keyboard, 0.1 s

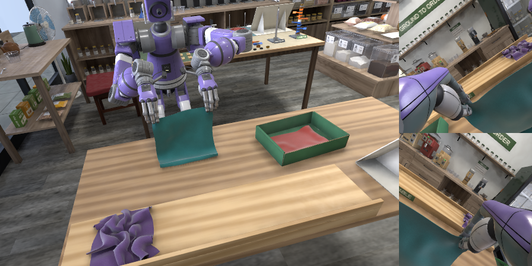R -201 468 787, 8 93 -35, 20 -36 -91, 0, tips 15 39 125, 20 51 126, 5 49 126, -13 47 121. L 0 468 846, 8 93 -36, -20 36 91, 0, tips 14 -40 125, 20 -51 126, 5 -48 126, -13 -47 122. Base. Camera 658, -4 57 82, 100 7 0

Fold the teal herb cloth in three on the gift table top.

R> d2 r10 s10 k1 L> d2 r9 s12 k1 l1
